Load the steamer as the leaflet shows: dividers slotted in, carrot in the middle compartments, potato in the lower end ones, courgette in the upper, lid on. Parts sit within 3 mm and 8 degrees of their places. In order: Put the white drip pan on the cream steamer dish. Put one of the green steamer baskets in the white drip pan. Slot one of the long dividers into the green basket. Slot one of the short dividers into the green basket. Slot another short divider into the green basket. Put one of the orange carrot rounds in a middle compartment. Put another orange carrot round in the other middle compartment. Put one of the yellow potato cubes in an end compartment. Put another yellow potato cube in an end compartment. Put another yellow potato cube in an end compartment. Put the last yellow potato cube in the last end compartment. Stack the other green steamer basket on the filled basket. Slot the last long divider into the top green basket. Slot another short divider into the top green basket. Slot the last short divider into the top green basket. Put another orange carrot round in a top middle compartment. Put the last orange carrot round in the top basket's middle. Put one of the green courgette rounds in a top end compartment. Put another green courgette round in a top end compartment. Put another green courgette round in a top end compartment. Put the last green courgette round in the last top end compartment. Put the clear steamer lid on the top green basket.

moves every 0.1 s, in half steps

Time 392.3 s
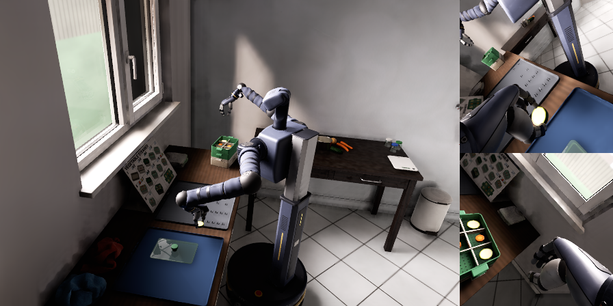C528 R504710813500600500401500484014t515532625i521561625m504561626r488562622l472563609e584687772 L477760561500600499453500412021t515478624i515429625m506456563r490459556l478458551e529679529

L474488609502486501500
L476492610502486501500t501483496i502516496
L478496611502486501500t501481496i502518496
L480496609501486503500
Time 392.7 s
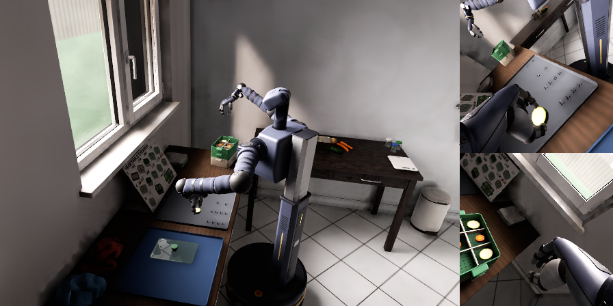C528 R504710813500600500401500484014t515532625i521561625m504561626r488562622l472563609e584687772 L471758586501600500462500408021t515478624i515429625m506455563r490458556l478458551e519679530

L485498609501486503500
L488500606500484500500t501483496i502517495
L490502606500484500500t501486497i502514496
L491502609502484501500t501489498i502512498
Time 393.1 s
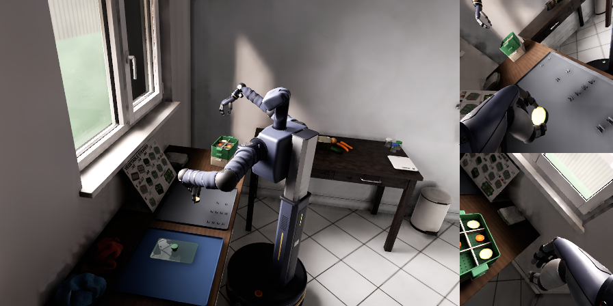C528 R504710813500600500401500484014t515532625i521561625m504561626r488562622l472563609e584687772 L468758613501600499474499404021t515478624i515429625m506455563r490458556l478458551e504680534

L495500610502484501500t500490498i501511498
L499494611501484503500t501487497i502513497
L501490612501484503500
L503486613501484503500t501489498i502512498
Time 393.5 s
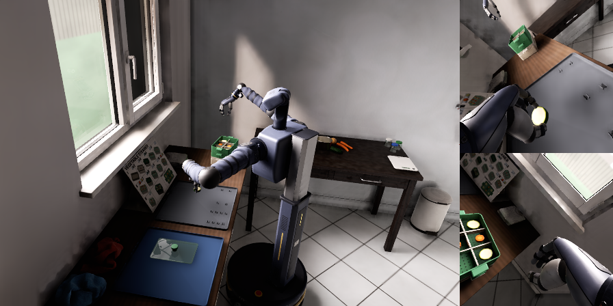C528 R503710813500600500401500484014t515532625i521561625m504561626r488562622l472563609e584687772 L467757637500600499485500401021t515478624i516429625m506455563r490458556l478458551e486684543

L507482612502484501500t501487497i501513497
L510478611502482501500t501484497i501516497
L510476609500482500500t501485497i501516496
L515474608500484500500i502515497
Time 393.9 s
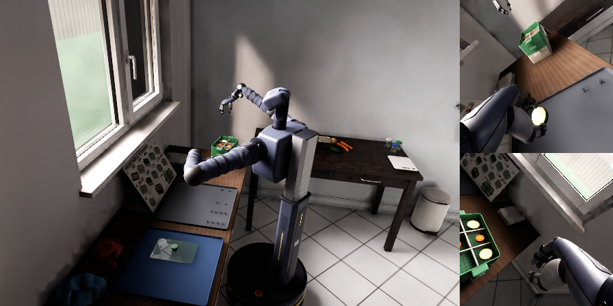C528 R503710813500600500401500484014t515532625i521561625m504561626r488562622l472563609e584687772 L469753659500600500496500400021t515478624i515429625m506455563r490458556l478458551e468691559

L520476606502484501500t501487497i502513497e437522601
L522474604502484501500t501490498i502511498e443512608
L523472602499484502500t501491498i501509498
L525472601500484500500
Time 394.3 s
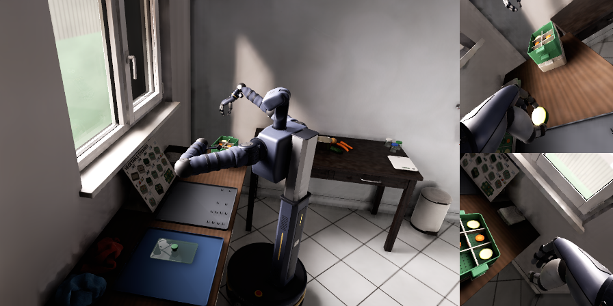C528 R503710813500600500401500484014t515532625i521561625m504561626r488562622l472563609e584687772 L473747685500600499509499400022t515478624i516429626m506455563r490458556l478458551e455695583

L527470602502484501500
L531472603502484501500t501488498i501511498
L534474602500484500500t501485497i501515497
L536476602502486501500t501484496i502516496e501494625
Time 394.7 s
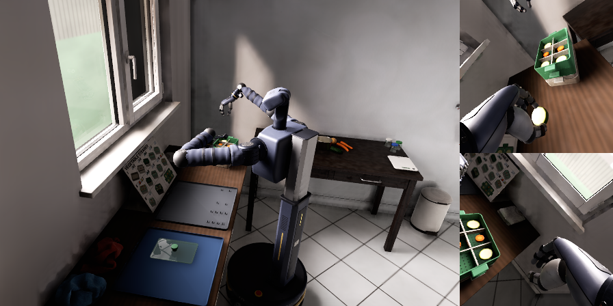C528 R503710813500600500401500484014t515532625i521561625m504561626r488562622l472563609e584687772 L480741708501600500521500402022t516478624i515429625m506455563r490458556l478458551e451696610

L539480604502488501500t501484497e510492621
L543486599502488501500t501486497i502515496e520492618
L546488597503490503500i501514497
L553490595503490503500t501487497i501513497
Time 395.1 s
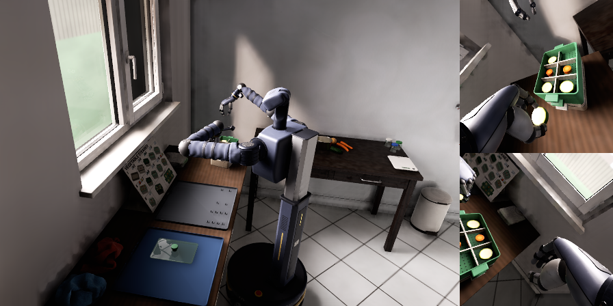C528 R504710813500600500401500484014t515532625i521561625m504561626r488562622l472563609e584687772 L489737730500600501530501405021t516478624i515429625m506455563r490458556l478458551e454694637

L559490595504490501500i501512497
L561492596504492501500t501488498
L561494594504494501500i502511498e562492599
L562498592504494501500t500487498i502513498e568490592
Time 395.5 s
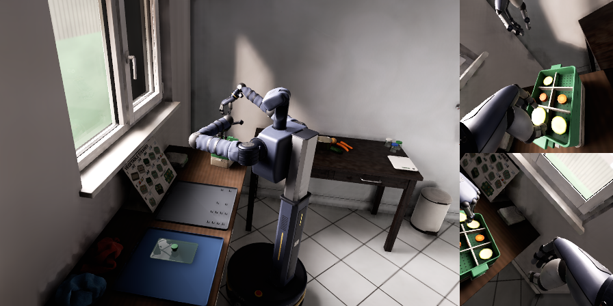C528 R503710813500600500401500484014t515532625i521561625m504561626r488562622l472563609e584687772 L500736749499600502535502406022t516478624i515429625m506455563r490458556l478458551e466694660

L560500592504494501500t500486497i502513497e575494586
L559502589504494501500e578496576
L553504581504494501500t500489498i501511498
L537508559504496501500t501491498i501509498
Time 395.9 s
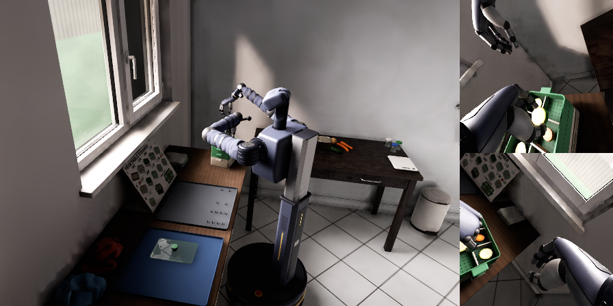C528 R504710813500600500401500484014t515532625i521561625m504561626r488562622l472563609e584687772 L515736771498600504540504409022t515478624i515429625m506455563r490458556l478458551e483693677

L522510535502496501500
L508508515502498501500
L501502504t500490498i501510498
Lt501486497i502514497
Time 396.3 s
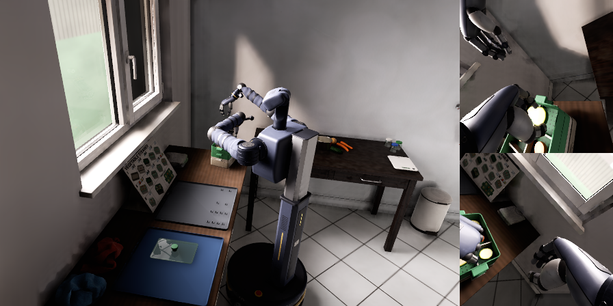C528 R504710813500600500401500484014t515532625i521561625m504561626r488562622l472563609e584687772 L518738776498600504542505409022t515479624i515429625m506455563r490458556l478458551e489693681

Lt501484497i502515497
L500500500
hold
Lt501486497
Lt501488498i502513497
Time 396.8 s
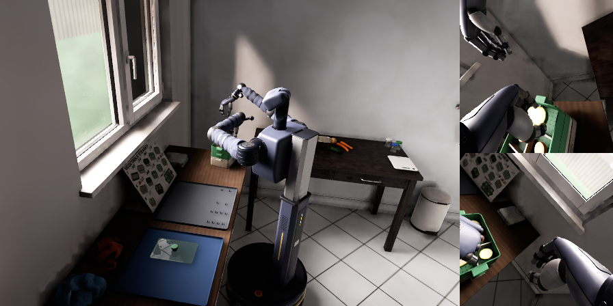C528 R504710813500600500401500484014t515532625i521561625m504561626r488562622l472563609e584687772 L518738776498600505542505409021t515478624i515429626m506455563r490458556l478458551e489694681

Lt500490498i501511498
Lt500491498i501510498
L500502500t500492498i501509498
L500514500
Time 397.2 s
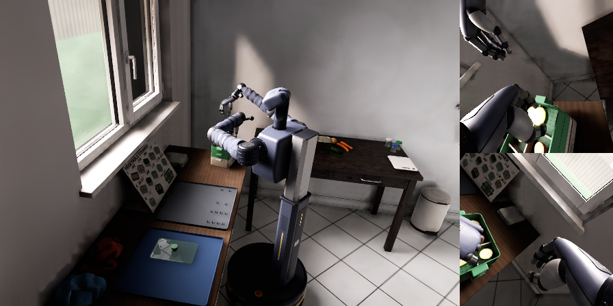C528 R504710813500600500401500484014t515532625i521561625m504561626r488562622l472563609e584687772 L518738777498600505542505409022t515479624i515429625m506455563r490458556l478458551e489694681

L499528502t501491498m500500501
L499534502t501486497i501512497
L500534500t502482496i502516496
L501528498t501481496i502518496
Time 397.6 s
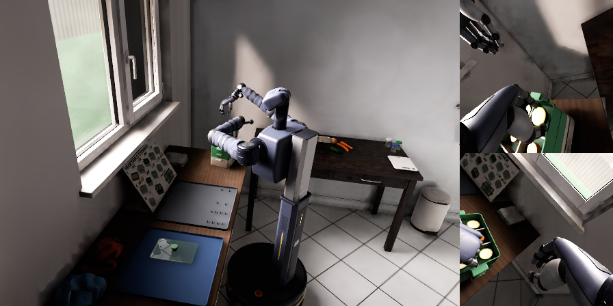C528 R504710813500600500401500484014t515532625i521561625m504561626r488562622l472563609e584687772 L518746777498600505542505409021t515478624i515429625m506455563r490458556l478458551e489697681

L501520498m500500499
L498510499i502517496
L498508499t502484497i502516496
Lt502493499i501509498m500499498r500499498l500499498
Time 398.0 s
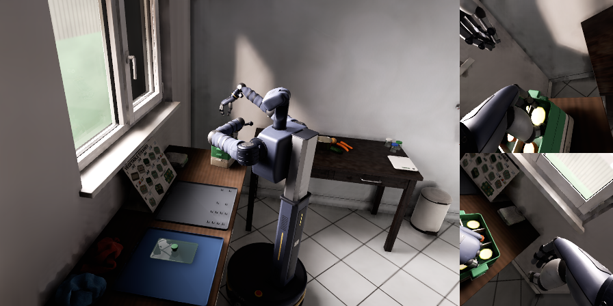C528 R503710813500600500401500484014t515532625i521561625m504561626r488562622l472563609e584687772 L518748777498600505542505409021t514478624i515429625m506455562r490457556l478458551e490699681

Lt502496500i501506499m500500501r500499500l501500500
Li501505499m500501503r500500502l501501502
Lt501494499i501506499r500501503
Lm500501503
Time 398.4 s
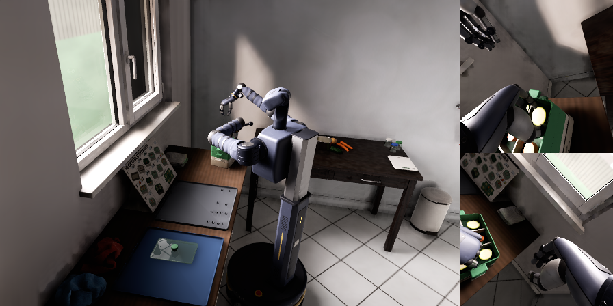C528 R503710813500600500401500484014t515532625i521561625m504561626r488562622l472563609e584687772 L518748777498600505542505409022t515479625i515429625m506456565r490458558l479459552e490699681

Lt500494499i500505499r500501502l500501502
Lt500495499m500500502
L504498499i501505499m500500502r500500502
Lr500500501
L504498499
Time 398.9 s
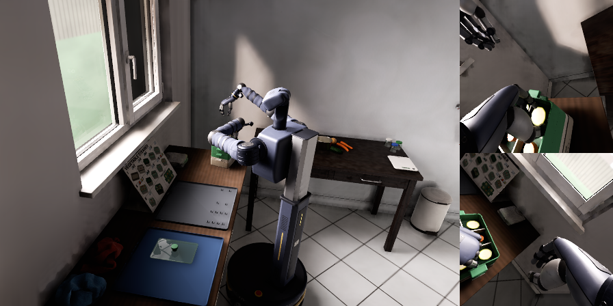C528 R503710813500600500401500484014t515532625i521561625m504561626r488562622l472563609e584687772 L518748777498600505542505409022t514479624i515428625m506456567r490458560l478460554e490699681

Lt501494499i501507499
Lt502491499i501509499m500500499r500500499l500499499
L502500501t502489498i501511498m500500497r500499498l500499498
Lt502488498i501512498r500499497
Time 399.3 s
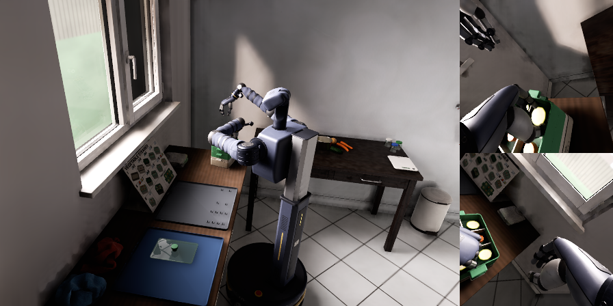C528 R503710813500600500401500484014t515532625i521561625m504561626r488562622l472563609e584687772 L518748777498600505542505409021t514478624i515429626m506456566r490458559l478459553e490699681

Lt502489498m500500497l500499498
L502500501501500498500t502494499i501507499m500499498r500499498
L500500500503500491500t502495499i501506499m500499500r499500500l501500500
L499500497504500482500i501505499m500500502r500501501l501501501
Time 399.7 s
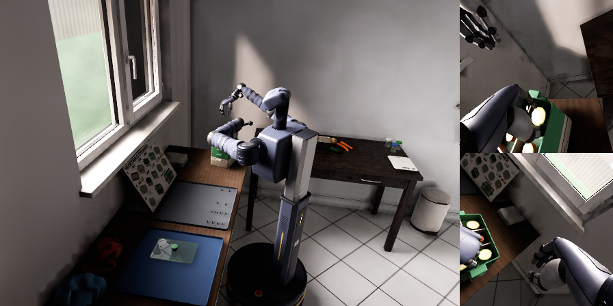C528 R504710813500600500401500484014t515532625i521561625m504561626r488562622l472563609e584687772 L518748777503600506542505409022t515479624i514428626m506455564r490457557l478458552e489700680

L499500497505498478500t502495499m500501503r500501502l501501502
L499498497505498478500t501496499i501505499m500501503r500501503l500501502e480510483
L499498497504500487500
L500498500502500494500t501495499i501506499
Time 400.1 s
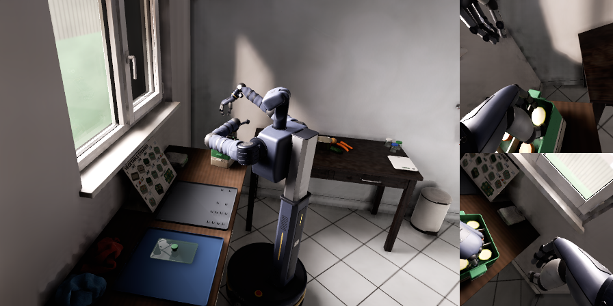C528 R503710813500600500401500484014t515532625i521561625m504561626r488562622l472563609e584686772 L518748777515598509543502410022t515479624i515428626m506456567r490459560l478460554e485702677

L500500500t501493499i501507499
Lt501492499i501508498m500500499r500499499
Lt501491499i501509498m500499498r500499498l501499499
Ll501499498
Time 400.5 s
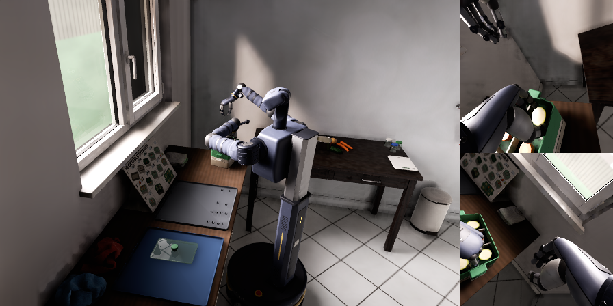C528 R504710813500600500401500484014t515532625i521561625m504561626r488562622l472563609e584686772 L519748777516598509543502410022t515479624i515429625m506456566r490458559l478459553e485703677

Lm500499498r500499498
Lm500500498r500499498
Lt501490498m500500498l500499499
L498500499r500500498
hold
Li501510498m500500499
Lt501490498
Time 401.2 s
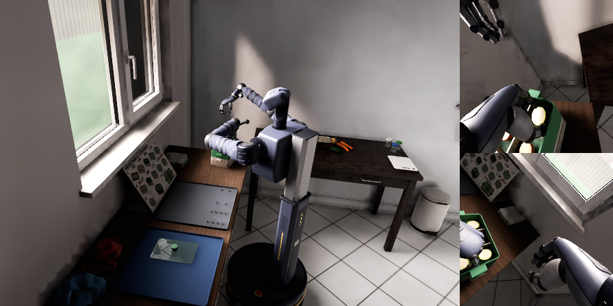C528 R504710813500600500401500484014t515532625i521561625m504561626r488562622l472563609e584686772 L518748777515598509543502410022t515478624i515429625m506455563r490457556l478458551e485703677

Li501511498
Lt500489498
hold
Li502512498
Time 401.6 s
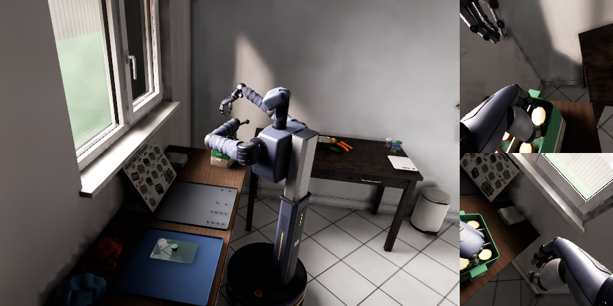C528 R504710813500600500401500484014t515532625i521561625m504561626r488562622l472563609e584686772 L518748777515598509543502410022t515478624i515429625m506455563r490457556l478458551e485703677

Lt501494499i501506499
Lt501500500i500500499
Lt500502500i499498500
Lt500503500i500497500
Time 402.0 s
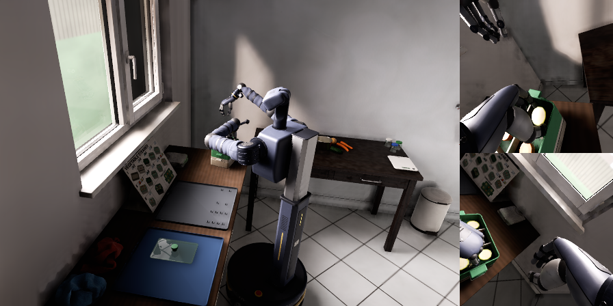C528 R504710813500600500401500484014t515532625i521561625m504561626r488562622l472563609e584686772 L518748777515598509543502410024t516480624i515427625m506455563r490457556l478458551e485703677

Lt500503500
Li500498500
hold
Lt500502500
L500498500
Lt500503500
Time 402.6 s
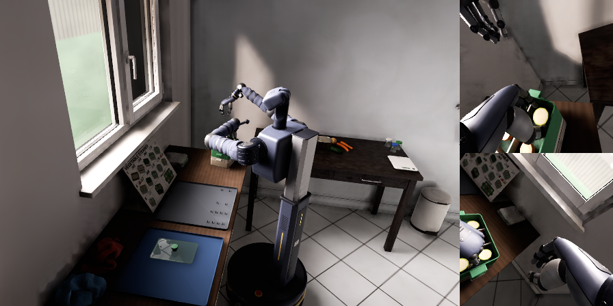C528 R503710813500600500401500484014t515532625i521561625m504561626r488562622l472563609e584686772 L518748777516598509543502410026t515481624i514425625m506455563r490457556l478458551e485703677

L501484498i500498500e496484501
L503462499t501502500e493462502
L494450485499502502500t501500500i500499500m500501503r500501502l500501501e481452494
L478452463499502504500t500499500m500501507r500503503l501502505e463460477
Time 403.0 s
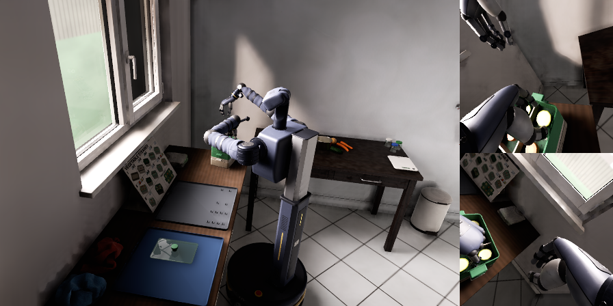C528 R504710813500600500401500484014t515532625i521561625m504561626r488562622l472563609e584686772 L518741775515598509542502409029t516484624i514423625m506455563r490457556l478458551e483696676

L459468438496504505500m500501509r500502506l500501503
L447486419496506505500r500501504l500502506
L440498408496506507500i501501500m500500505r500500503l500501504
L439502404494506506500r500500502
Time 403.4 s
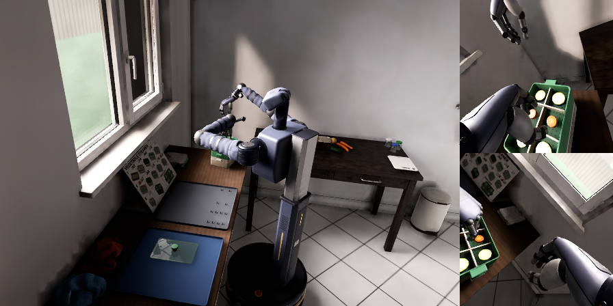C528 R503710813500600500401500484014t515532625i521561625m504561626r488562622l472563609e584687772 L507737759510599507539502408028t515483624i515423625m506457572r490460562l478461557e469693664

L442502403494506506500m500500502r500500502
L442502403495506509500r500500502l501500501
L442504401495506509500r500500502
L446508402494506506500r500500502
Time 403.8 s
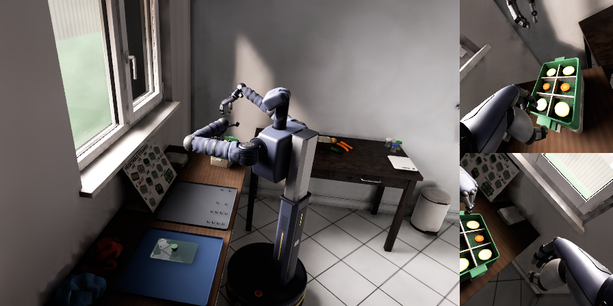C528 R504710813500600500401500484014t515532625i521561625m504561626r488562622l472563609e584687772 L496737740505600504536502407028t515483624i515424625m506457574r490460564l479461559e457694644

L451510401494508504500r500500502
L453510400497510503500
L456512399497510503500e478494387
L459516396497510503500
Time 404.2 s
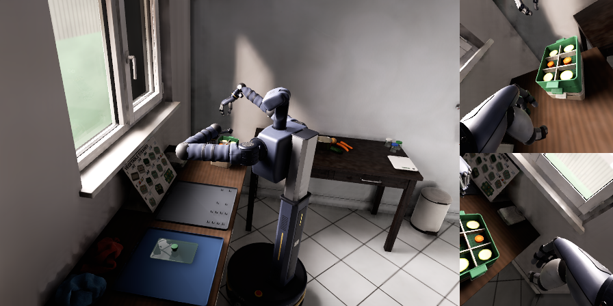C528 R503710813500600500401500484014t515532625i521561625m504561626r488562622l472563609e584687772 L484740715501600501529500404028t515483624i515424625m506457574r490460566l479461559e451694620

L463518395499510502500
L467518396499510502500
L469518397497512501500
L474522394498512499500
